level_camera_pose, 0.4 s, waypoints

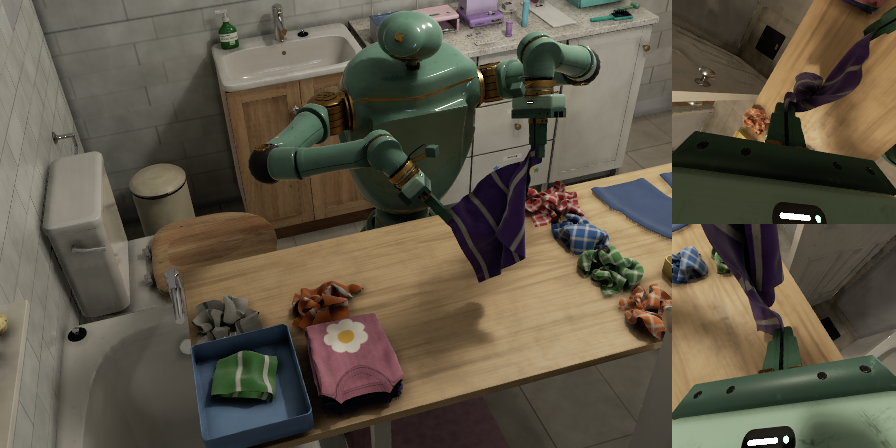R 181 969 1245, 66 67 -33, -9 -37 -92, 2. L 377 830 1271, -3 87 -49, -55 39 74, 2. Base. Camera 1243, -4 62 79, 100 7 0
R545742561566567467491463408002 L594707568497587451445539574002 B500500500

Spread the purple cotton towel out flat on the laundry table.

R540739557554574460496455411003 L595712566487589456425520563003
